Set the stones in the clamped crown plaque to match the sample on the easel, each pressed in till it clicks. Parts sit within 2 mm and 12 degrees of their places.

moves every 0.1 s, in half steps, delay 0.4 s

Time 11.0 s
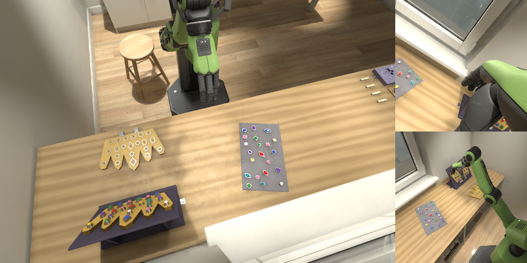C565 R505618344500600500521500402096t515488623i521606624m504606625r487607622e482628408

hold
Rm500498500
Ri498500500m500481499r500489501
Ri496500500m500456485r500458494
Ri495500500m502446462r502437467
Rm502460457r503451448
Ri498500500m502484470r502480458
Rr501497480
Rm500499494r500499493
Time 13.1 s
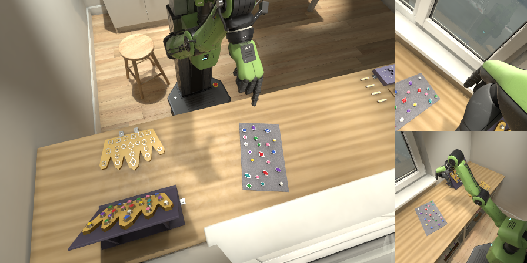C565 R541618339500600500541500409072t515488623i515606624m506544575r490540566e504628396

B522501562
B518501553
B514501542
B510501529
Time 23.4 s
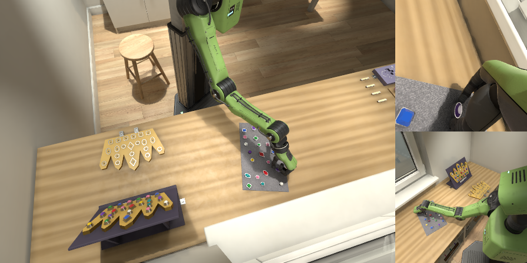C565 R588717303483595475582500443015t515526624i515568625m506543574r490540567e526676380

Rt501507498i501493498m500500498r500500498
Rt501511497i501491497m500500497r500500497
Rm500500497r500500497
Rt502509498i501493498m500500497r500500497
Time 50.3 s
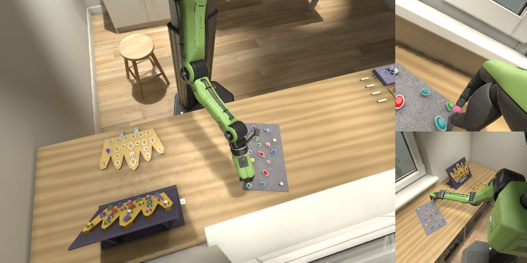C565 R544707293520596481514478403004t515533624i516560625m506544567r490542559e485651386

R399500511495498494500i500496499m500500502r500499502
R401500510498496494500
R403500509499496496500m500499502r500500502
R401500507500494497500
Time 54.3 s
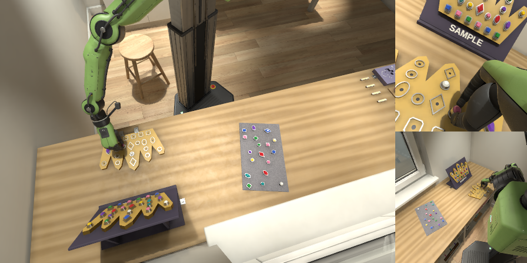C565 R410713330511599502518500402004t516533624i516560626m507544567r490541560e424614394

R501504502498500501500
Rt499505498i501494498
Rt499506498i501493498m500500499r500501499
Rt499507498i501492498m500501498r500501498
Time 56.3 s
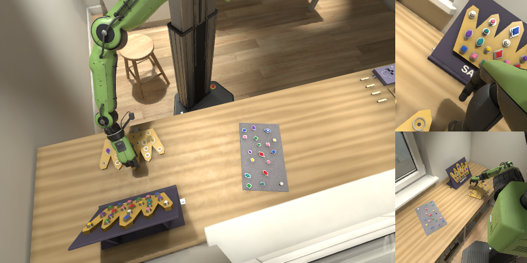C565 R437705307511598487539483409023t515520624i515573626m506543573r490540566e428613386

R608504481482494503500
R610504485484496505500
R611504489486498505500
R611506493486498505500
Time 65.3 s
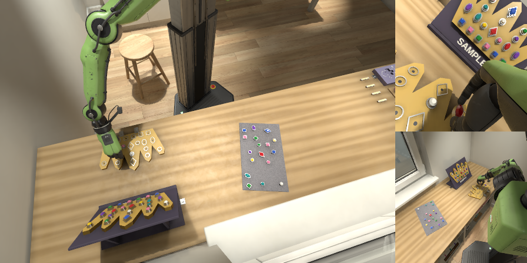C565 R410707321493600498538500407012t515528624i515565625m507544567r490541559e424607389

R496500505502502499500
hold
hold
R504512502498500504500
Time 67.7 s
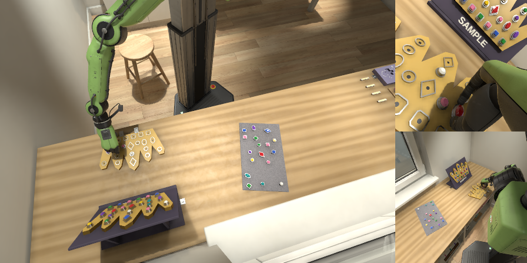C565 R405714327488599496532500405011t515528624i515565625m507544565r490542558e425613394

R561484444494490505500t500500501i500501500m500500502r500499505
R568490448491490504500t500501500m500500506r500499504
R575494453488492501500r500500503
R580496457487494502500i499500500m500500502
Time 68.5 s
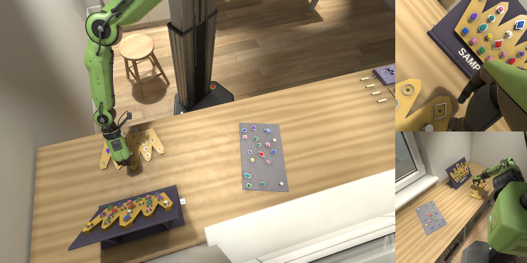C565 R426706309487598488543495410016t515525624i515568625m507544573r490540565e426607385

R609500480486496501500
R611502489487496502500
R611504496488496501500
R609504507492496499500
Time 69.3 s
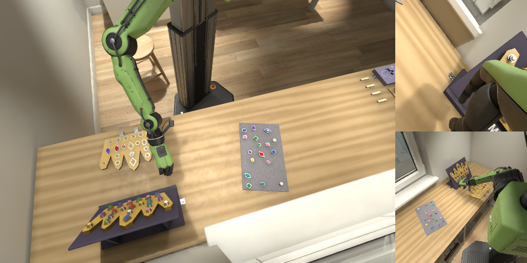C565 R470706300487595470549480415016t515525624i515568625m507543574r490540566e434623387

R608502533502494499500
R607502539504494499500
R605502543506494501500
R603502544507494500500
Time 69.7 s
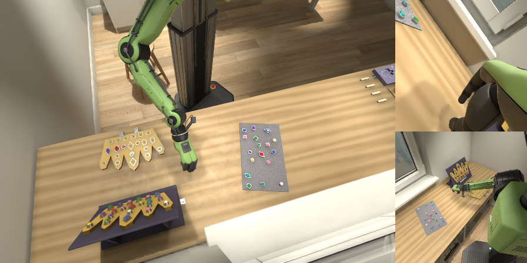C565 R496707306487594469551479417016t515525624i515568625m507543574r490540566e443636392

R602502545509494499500
R601504548510492497500
R602504549510492497500
R605502550512492496500
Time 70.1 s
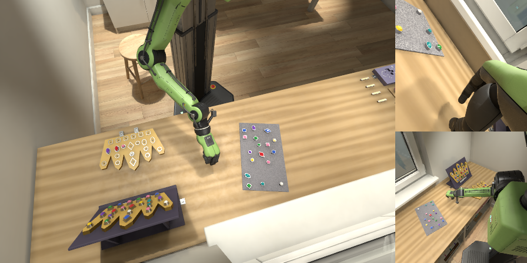C565 R515707313488595471555482418016t515525624i515568625m507543574r490540566e456648397

R605500550513490498500
R604502551513490498500
R598502550516490498500
R590504549516490498500
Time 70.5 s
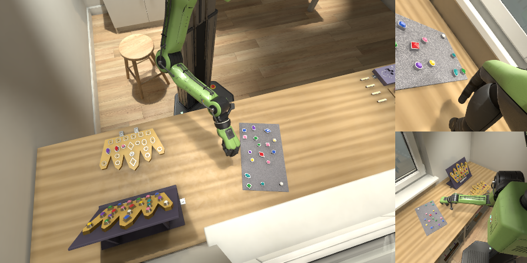C565 R537708323491597478559487420016t515525624i515568625m507543574r490540566e473656403

R580506546513490498500
R560508538510490497500
R543504528507492500500
R523502515
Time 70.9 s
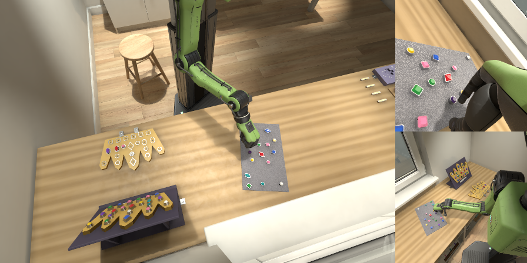C565 R558708334494599488565495424016t515525624i515568625m507543574r490540566e491660408

hold
hold
hold
R502514503502500499500
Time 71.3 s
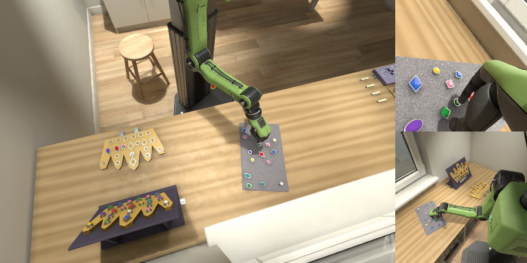C565 R567709340494600493569499427016t515525624i515568625m507543574r490540566e499661410

R505528506
R504530505
R500526500
R499518498t500504499i501495499m500500499
R500512500t500502500i500498500m499500500
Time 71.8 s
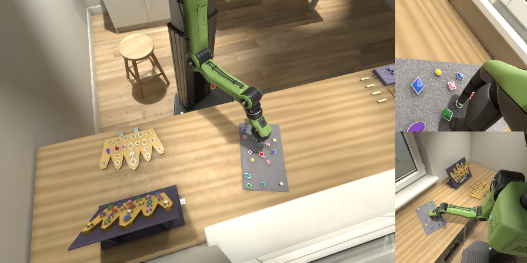C565 R568712340495600494569499427016t515525624i515568625m507543574r490540566e499661411

Rt500503500i500497500
Rt501506499i501494499m500500497r500500497
Rt500501500i500498500m500500501r500500501
Rt500504499i500495499m500500499r500500499
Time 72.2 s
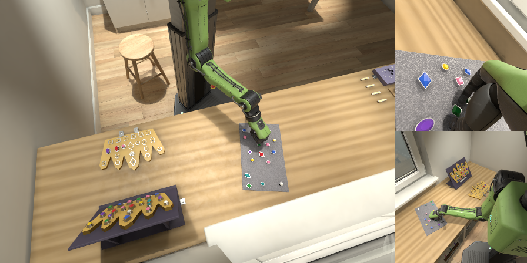C565 R568716340495600494569499427013t515527624i515566625m507543574r490540566e500661411

Rt500507498i501493498m500500497r500500497
Rm500500497r500500497
Rm500500497r500500497
Rm500500497r500500497
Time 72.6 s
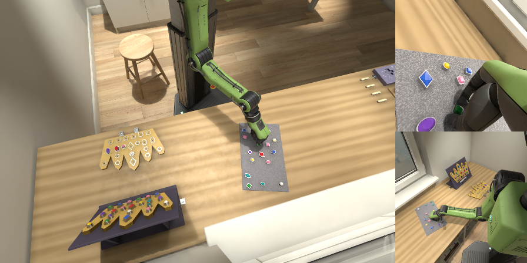C565 R568717341495600494569499427008t516531623i516563625m506543573r490540565e500661411

Rm500500497
Ri500494499m500500497r500501497
R500500500m500500497r500501497
hold
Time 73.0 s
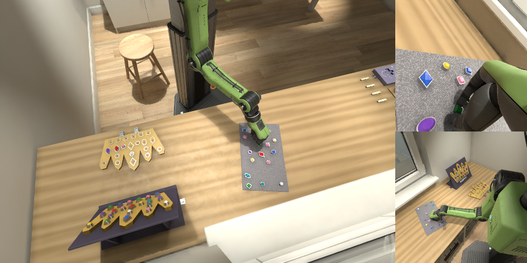C565 R568717341495600494569499427005t515533623i516561624m506543569r490540561e500661411

R500492500t501507499i501493498m500501498r500501498
R500476500
R489466498498502497500
R469464495490508490500t501508498i501492498m500501498r500501500
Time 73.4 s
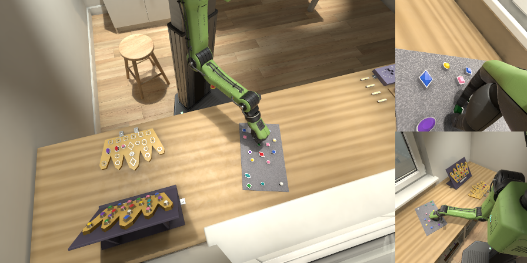C565 R568717341495600494569499427005t515532623i516560625m506544565r490541557e500661411

R444470491484512485500
R422478487482512481500
R409486484483512483500
R405492482485510486500
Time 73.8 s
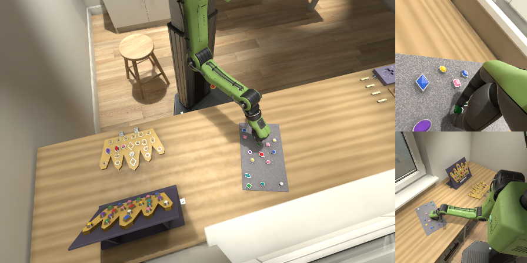C565 R565711340498600491567495426005t516533624i516560625m506545563r490542556e495661412

R406494479488506487500
R406496479491504487500
R405496478493502490500
R404498473497502492500
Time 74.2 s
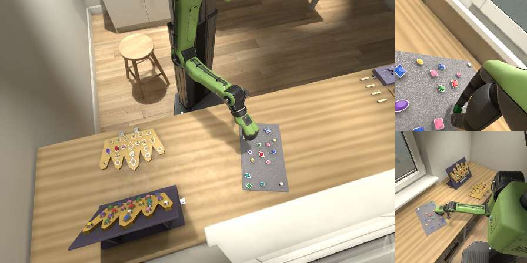C565 R550707337508598480560479422005t516533624i516560625m506545562r490543556e474659414

R406500469499500491500
R407502466501498492500
R408500468504498495500
R409498467505498496500
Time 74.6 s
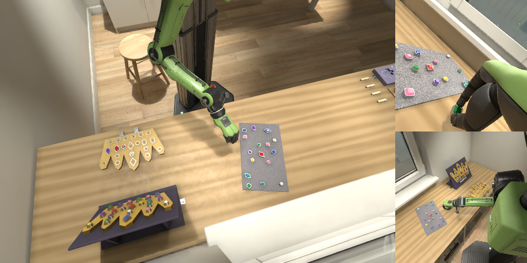C565 R530706333515595474555470422005t516533624i516560625m506545562r490543556e452649409

R411500468506498495500
R410502471508498497500
R411504476509498499500
R409502477509498499500
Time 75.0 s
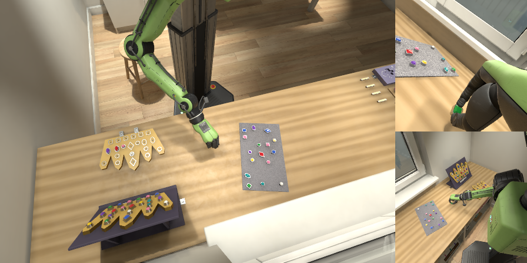C565 R510706326521595475555468423005t516533624i516560625m506545562r490543556e437634400

R410500478510500500500t500509498
R412498480510500500500
R414496483510502500500
R416496487510502503500
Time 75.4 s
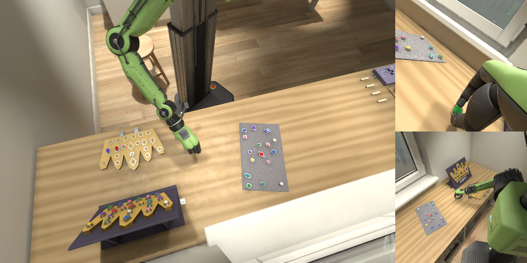C565 R491706321523596482555472422005t516533624i516560625m506545562r490543556e430622392

R420496491508504504500
R422496495508504504500
R422496497508504504500
R424500501505504504500
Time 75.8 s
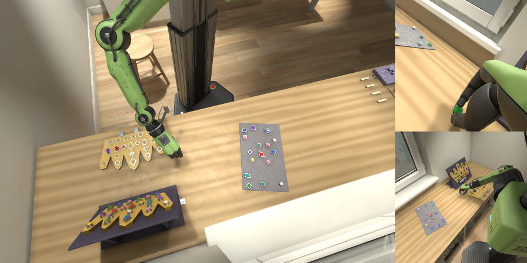C565 R472706317524597489555478420005t515533624i516560625m506545562r490543556e428613388

R425502505505506504500
R425502510506506505500
R424502511505508506500
R425502512505508506500
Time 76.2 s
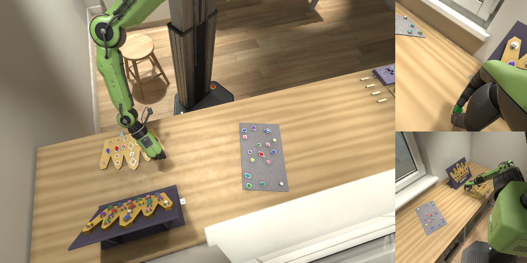C565 R455705316521598494553484417005t515533624i516560625m506545562r490543556e427610387

R427502516505508506500
R427500518505508506500
R425502520505510506500
R426502521503510508500
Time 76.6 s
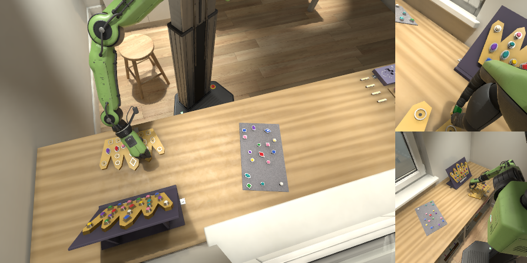C565 R439706318517598497550489414005t515533624i516560625m506545562r490543556e426609387

R428500523503510508500
R429498524503510508500
R430498526503512508500
R429502529501512509500
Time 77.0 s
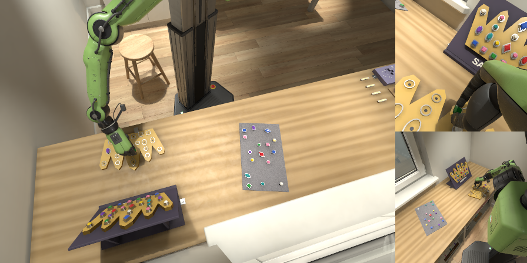C565 R423706322512599499544494411005t515533624i516560625m506545562r490543556e425609389

R433504531501512509500
R439506532501512509500
R449506529501512509500t502509497
R462508523502510506500
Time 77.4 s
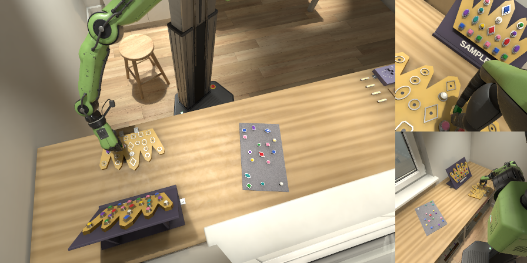C565 R408706327507600500537498407005t515533624i516560625m506545562r490543556e424611392

R478506514501506504500
R491502504
R498500501
hold
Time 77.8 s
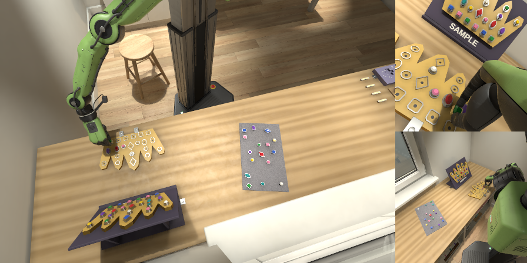C565 R396707334501600501529501404005t516533624i516560625m506545562r490543556e424613395

hold
R506508501498496504500
R510518503496492508500
R510522503496494508500
R506520501496498505500
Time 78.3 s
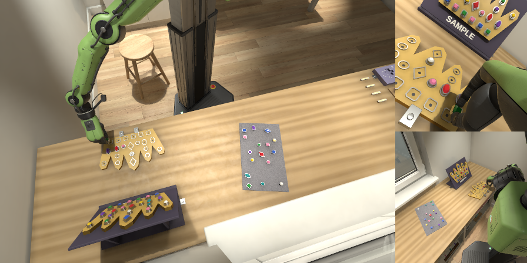C565 R394708335500600501527501404004t516533624i516560625m506545562r490543556e424613395

R503516500496502505500
R500512500498502504500
R500510500
R498508501500502503500
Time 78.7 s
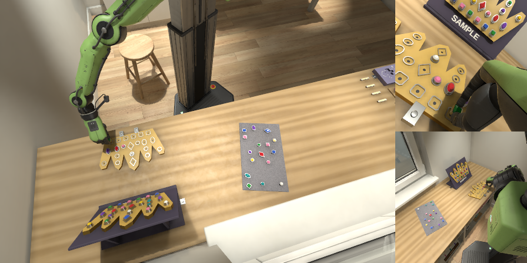C565 R395711335495600499531500405004t516533624i516560625m506545562r490543556e425616396

R500506503
R502506503497500502500t500508498i501491497
R501506502
hold
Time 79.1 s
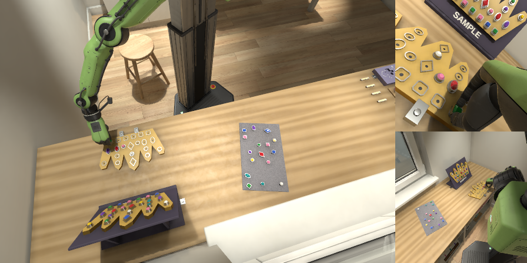C565 R395714335493600497530499405004t516533624i516560625m506545562r490543556e425618396

hold
R501504502502500499500
hold
hold
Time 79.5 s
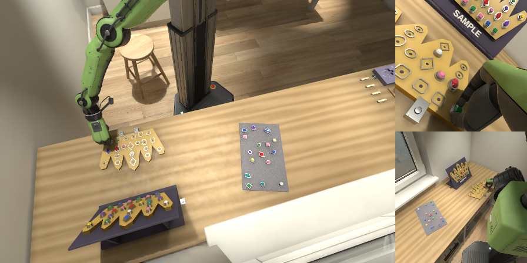C565 R395715335491600496530498405005t516534624i516561625m506545562r490543556e426618397

R500488500504498495500t500506499i501493498
R502474496506496491500t500502499i500498499
R515464479505494489500t500498500i500501500
R532464462501494492500t500492501i499508501m500500502r500499502
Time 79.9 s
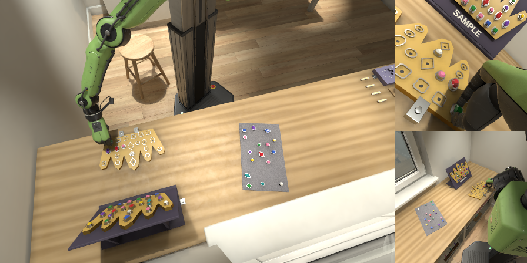C565 R395715335491600496529499404004t515534624i515561625m506545562r490543556e426618397

R549472452500494493500t500493501m500498504r500499505
R563482447498494494500t500494501i500505501m500498507r500497506
R570490450497494492500t500496500i500504500m500499508r500498506
R572494453495496494500t500497500r500499505
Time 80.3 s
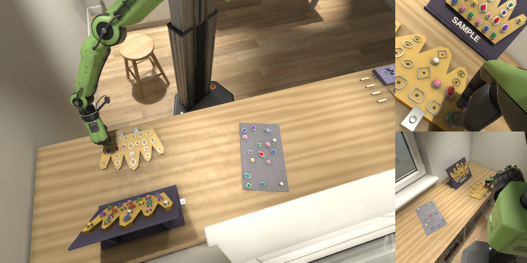C565 R398708331498600499533500406005t515533623i516562625m506545563r490543557e424613394

R573498454494498495500m500500505
R577498457493498493500m500500502
R579498460493498493500m500500502
R581498461491498494500
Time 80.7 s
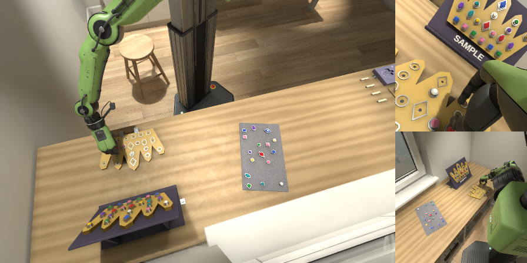C565 R412706321503600497536496407014t515527624i515568625m507543571r490540564e425610389

R583498465491498494500
R585498468491500494500
R588498471491500494500
R590498474491500494500
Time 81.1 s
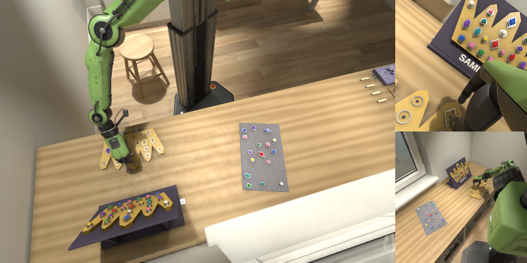C565 R431706311508599491538489408014t515526624i515568625m507543574r490540566e427610386

R597498477491502494500
R602498481488502494500
R606498483488502494500
R607500487488504494500
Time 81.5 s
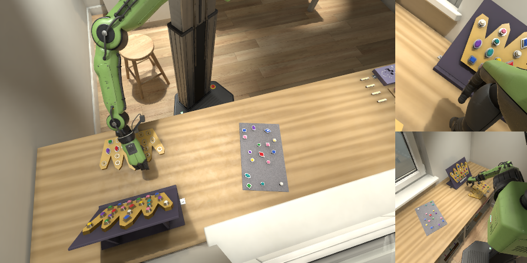C565 R448705305512598486537482409014t515526624i515568625m507543574r490540566e429612385

R611504489489506495500
R615508491490508497500
R615508491493510497500
R612506488494510499500
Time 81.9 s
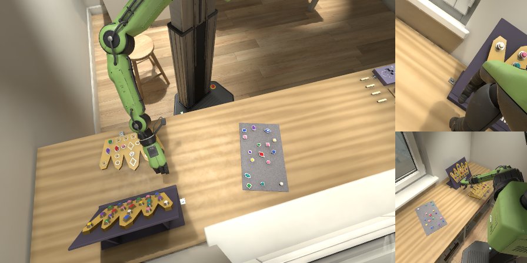C565 R470705301515596478534474410014t515526624i515568625m507543574r490540566e433620387

R611504483497510500500
R609502480500510500500
R608498479503508500500
R610494477507508503500
